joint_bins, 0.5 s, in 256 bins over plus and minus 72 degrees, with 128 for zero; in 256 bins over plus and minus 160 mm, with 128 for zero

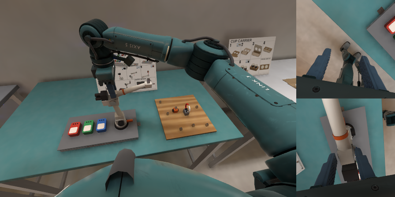R joints 92 -1 -81 71 -92 100 -19, 473 66 252, 0 -2 -100, -100 0 0, 35. L joints 99 96 -88 123 96 -100 59, 310 420 248, 0 0 -100, 52 -85 0, 55. Torso joints 489. Base. Head -10 45. Camera 109 -14 557, 70 -12 -71, -17 -99 0

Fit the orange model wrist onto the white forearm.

134 140 130 117 130 133 106 92 128 128 128 128 128 128 128 127 128 128 128 128 128 128
